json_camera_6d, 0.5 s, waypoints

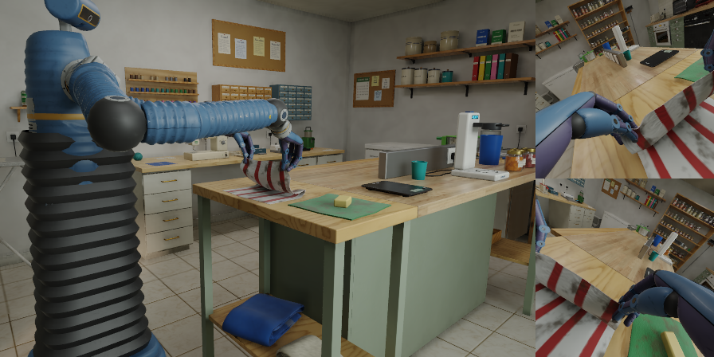R 56 -42 1287, -11 88 47, 74 -24 63, 0, tips 12 36 143, 18 47 144, 6 50 145, -10 39 136. L -86 -73 1466, 26 96 -8, -82 18 -55, 0, tips 15 -38 143, 24 -49 144, 5 -50 144, -10 -44 137. Camera 1210, 0 -98 -17
{"right": {"position": [0.056, -0.042, 1.287], "rotation": [-0.660, -0.420, 0.622, 0.742, -0.238, 0.626], "gripper": 0.000, "thumb": [0.012, 0.036, 0.143], "index": [0.018, 0.047, 0.144], "middle": [0.006, 0.050, 0.145], "ring": [-0.010, 0.039, 0.136]}, "left": {"position": [-0.086, -0.073, 1.466], "rotation": [0.512, -0.203, -0.834, -0.819, 0.176, -0.546], "gripper": 0.000, "thumb": [0.015, -0.038, 0.143], "index": [0.024, -0.049, 0.144], "middle": [0.005, -0.050, 0.144], "ring": [-0.010, -0.044, 0.137]}}

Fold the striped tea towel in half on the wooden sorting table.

{"right": {"position": [0.045, -0.010, 1.280], "rotation": [-0.750, -0.243, 0.615, 0.653, -0.126, 0.747], "gripper": 0.000, "thumb": [0.017, 0.064, 0.139], "index": [0.019, 0.029, 0.135], "middle": [0.005, 0.037, 0.138], "ring": [-0.010, 0.038, 0.136]}, "left": {"position": [-0.102, -0.043, 1.455], "rotation": [0.428, 0.008, -0.904, -0.903, 0.058, -0.427], "gripper": 0.000, "thumb": [0.016, -0.052, 0.141], "index": [0.021, -0.039, 0.140], "middle": [0.005, -0.043, 0.140], "ring": [-0.010, -0.044, 0.136]}}
